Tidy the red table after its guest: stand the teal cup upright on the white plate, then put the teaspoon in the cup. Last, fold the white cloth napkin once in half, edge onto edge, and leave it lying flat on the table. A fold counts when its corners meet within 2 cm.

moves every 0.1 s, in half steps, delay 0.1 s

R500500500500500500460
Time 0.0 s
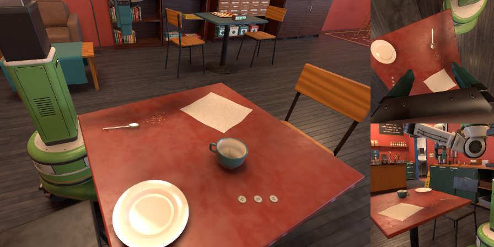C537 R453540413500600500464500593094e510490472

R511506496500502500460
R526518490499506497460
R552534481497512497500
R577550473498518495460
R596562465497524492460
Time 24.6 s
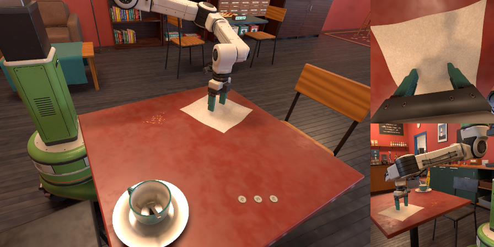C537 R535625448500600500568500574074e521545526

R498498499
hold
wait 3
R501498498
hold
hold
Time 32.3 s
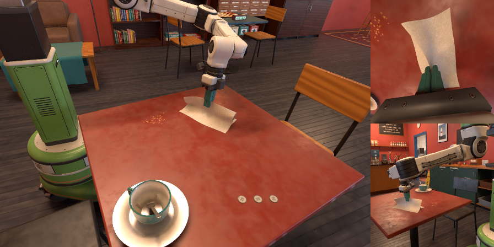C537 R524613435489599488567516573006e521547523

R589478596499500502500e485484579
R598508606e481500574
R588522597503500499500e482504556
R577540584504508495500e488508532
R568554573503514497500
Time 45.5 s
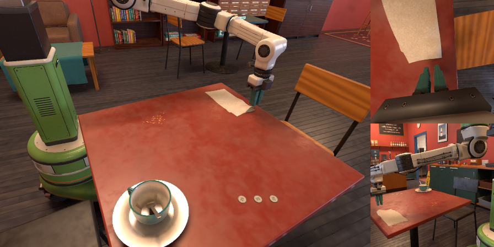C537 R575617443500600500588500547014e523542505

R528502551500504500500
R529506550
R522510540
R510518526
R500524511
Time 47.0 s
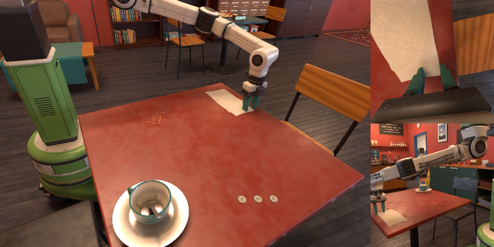C537 R574628451500600500589500545040e522548512

hold
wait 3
R501500498
hold
hold
hold
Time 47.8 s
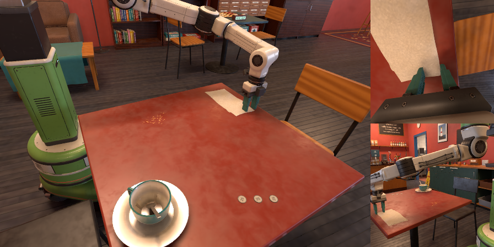C537 R574628451500600500589500545040e522547511

R498484499500500500528
R492468499
R468460499500498500500
R444466499500496500500
R431484498500494500500e499488543
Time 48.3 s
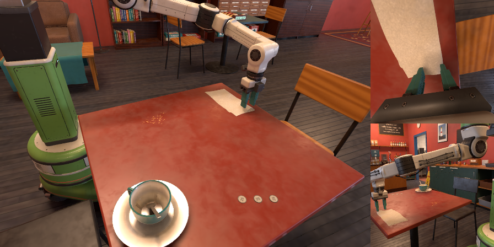C537 R569623451500600500589500546040e523544515

R434506497500492500500e496496533
R455522498
R478526499
R494518499
hold
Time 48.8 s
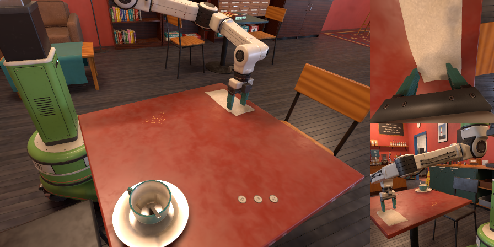C537 R558625450500600500587500549068e522544521

hold
hold
R500504500
R500514500
R499518502
R499516502
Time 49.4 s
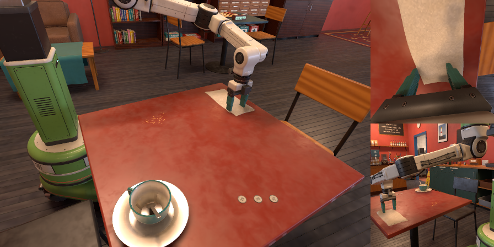C537 R558628450500600500587500549068e522546521

R500512500
R500510500
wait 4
R500510500500500500490
R498508499500500500490
R496506498500500500490
hold
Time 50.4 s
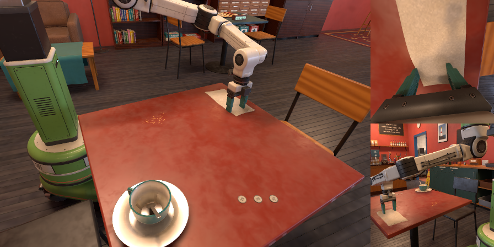C537 R558629450500600500587500549068e521547521

R494506498
R494506498500500500490
R494506498500500500490
R496506498502500501490
R496506500502500501490
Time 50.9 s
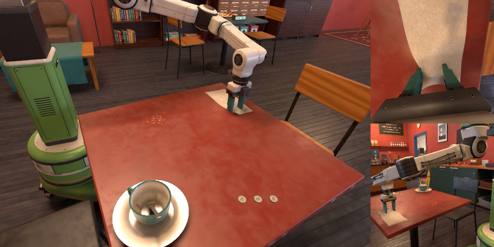C537 R557629450500600499587500549049e521547521

R496506500500500500490
R496506500500500500490
R496506498500500500490
R496506498502502501490
R494506498502502501490
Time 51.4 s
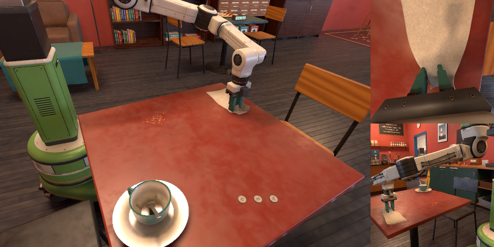C537 R556629449500600500587500550026e521547521

R494506499500500500490
R494508499500500500491
R494506499500500500493
R494506498500500500494
hold
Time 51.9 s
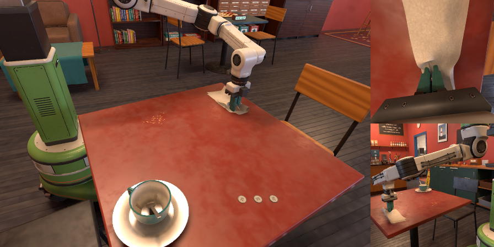C537 R556628449500600500587500549007e521547521

R494506498
hold
R494508498
R494506498
R493506497
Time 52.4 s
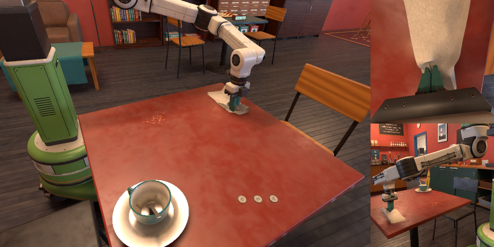C537 R555629449501600500587499549007e521547521

hold
R494508499
R494506498
R493506497
hold
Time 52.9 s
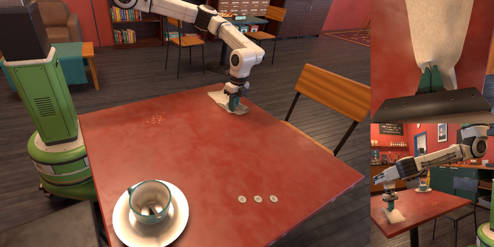C537 R554629448501600500587499549007e521547521

hold
hold
R500500500500500500500
hold
hold
hold
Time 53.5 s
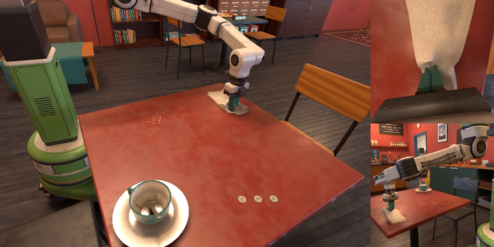C537 R554628448501600500587499549007e521547521

R500500500
hold
hold
hold
R500500500500500500521
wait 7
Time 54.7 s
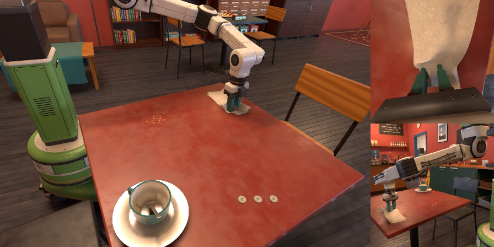C537 R554628448501600500587499549027e521547521

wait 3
R492476499501502503535
R489454495501504503500
R500444496500506500500
R515450496500506500500
R539464495500506500500
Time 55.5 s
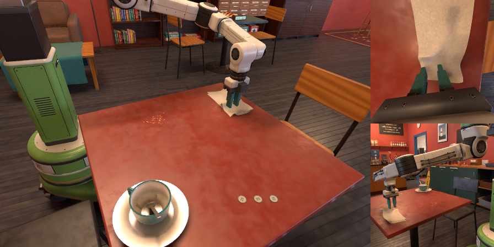C537 R553621447500600500588500547028e522544522

R558482492500508500500e506484470
R563496495500508500500
R556502496500506500500
R533504499
hold
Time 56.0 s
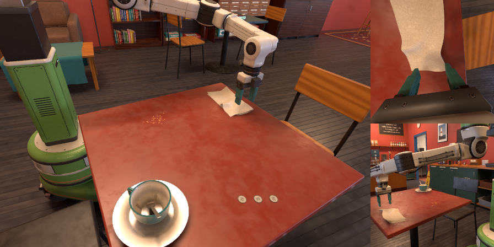C537 R566617446499600500591500542062e523541515

R500500500
hold
hold
R505508504
R510518507500498500500
R508530506
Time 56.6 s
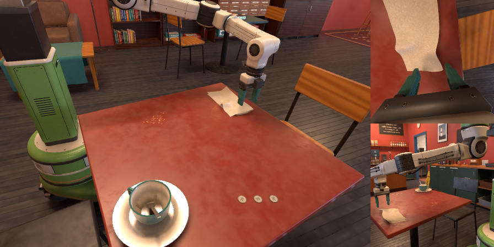C537 R568618447500600500591500541062e523542514

R505536504500498500500
R503538503
R502532501
R498522499
R500514500
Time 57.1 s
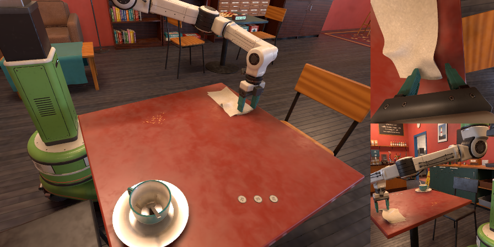C537 R569627448499600500590501543062e522547512

R500506500
hold
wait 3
R500500500500498500460
R500500500500500500460
R500498500500500500460
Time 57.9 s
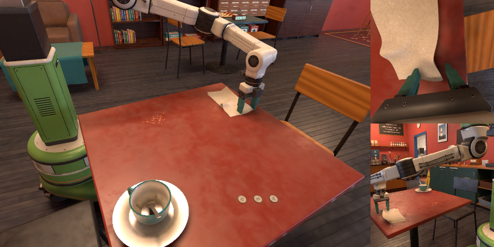C537 R569628448500600500590500543062e522548512

R500498500
hold
R500500500500500500460
R500500500500500500490
R500500500500500500490
